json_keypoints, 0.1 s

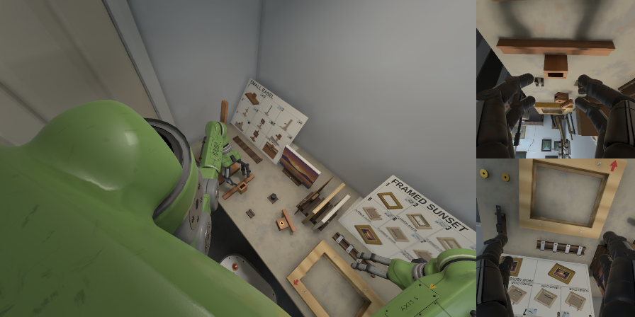R 375 -263 210, 0 0 -100, 0 100 0, 126, tips 18 -74 147, 18 74 147, -18 74 147, -18 -74 147. L 396 317 94, -9 -61 -79, 99 -15 0, 60, tips 19 38 146, 18 -38 147, -18 -38 147, -18 38 147. Base. Head 42 55. Camera 86 48 855, 42 38 -82, 66 -75 0
{"right": {"points": [375.1, -263.3, 329.6, 375.0, -336.4, 209.6, 375.0, -190.3, 209.6], "thumb": [18.4, -73.8, 146.7], "index": [18.4, 73.6, 146.7], "middle": [-18.4, 73.6, 146.7], "ring": [-18.4, -73.6, 146.7]}, "left": {"points": [407.3, 389.9, 188.7, 436.0, 310.6, 94.4, 357.0, 322.6, 94.2], "thumb": [18.6, 37.8, 146.4], "index": [18.4, -38.1, 146.9], "middle": [-18.4, -38.2, 146.9], "ring": [-18.4, 37.7, 146.8]}, "base": [0.0, 0.0, 0.000], "head": [0.726, 0.965]}

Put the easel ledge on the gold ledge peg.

{"left": {"points": [407.0, 387.4, 184.8, 435.5, 308.2, 90.5, 356.9, 320.1, 90.3], "index": [18.4, -37.9, 147.1], "middle": [-18.4, -37.9, 147.0], "ring": [-18.4, 38.1, 146.9]}, "base": [0.0, 0.2, 0.000]}
